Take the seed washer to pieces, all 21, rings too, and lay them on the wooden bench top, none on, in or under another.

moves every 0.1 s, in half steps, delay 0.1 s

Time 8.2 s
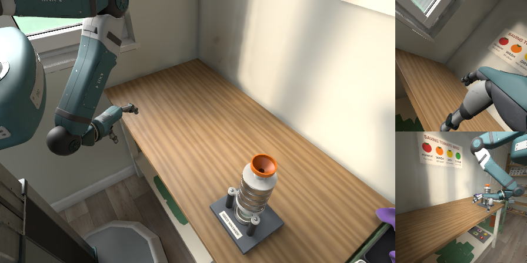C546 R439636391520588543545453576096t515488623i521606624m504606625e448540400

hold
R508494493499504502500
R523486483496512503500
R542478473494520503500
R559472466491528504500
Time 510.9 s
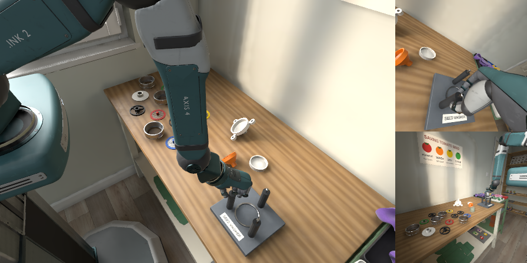C546 R527649333500600500600500503012t517528625i515564625m507545569e485509329

Rt498511498i502490498
Rt497510498
Rt496510497i502491497m500500501
Rt496511497i503490497
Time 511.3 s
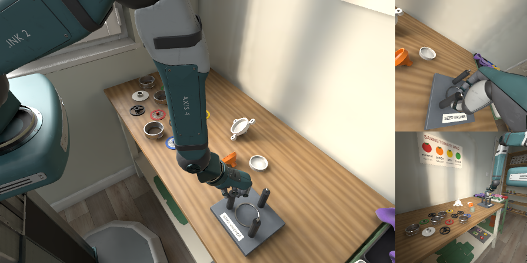C546 R527649333500600500600500503008t515530625i516562625m507545569e485509329

Rt496512498i504490497
Rt496513498i504489497
Rt497513498i503488497
Rt499513498i502488497
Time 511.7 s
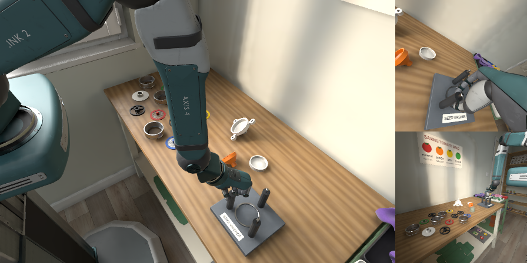C546 R527649333500600500600500503005t508532625i522560625m507545570e485509329

Rt501513498i501488497
Rt497502500i503498500
Rt495499500i504501500
Rt495496500i504502499
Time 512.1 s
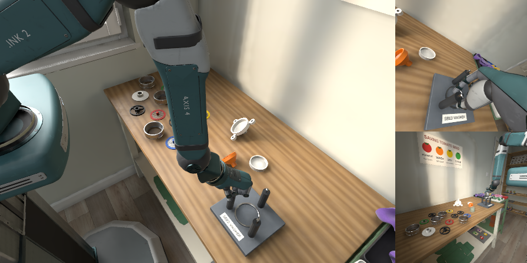C546 R528649333500600500600500502000t503536625i527558626m507545570e485509329

Rt499495500i500504499
Rt507493500i494507500
Rt513492500i487507500
Rt514494500i487505500
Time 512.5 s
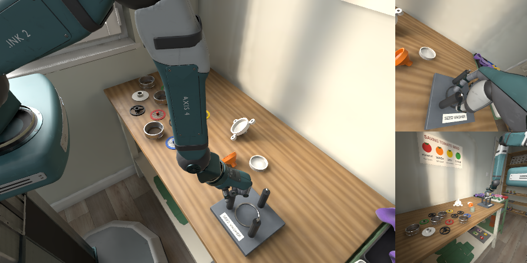C546 R527649333500600500600500503009t505530625i526564625m507545570e485509329

Rt509500500i492499500
Rt505506499i498493499
Rt502511498i501488498
Rt498511498i501489498
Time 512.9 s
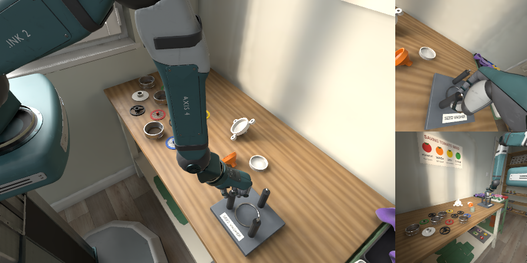C546 R527649333500600500600500503010t516529625i516562625m507545570e485509329

Ri501491498
Rt497510498i502491498
Rt497511497i503491497
Rt496512497i504490497
Rt496512498i505490497
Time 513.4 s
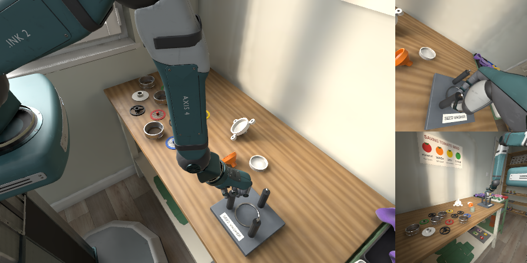C546 R527649334500600500600500503008t514530625i517561625m507545570e485509329

Rt496513498i504489497
Rt497514498i503488497
Ri501488497
Rt496504499i503496499
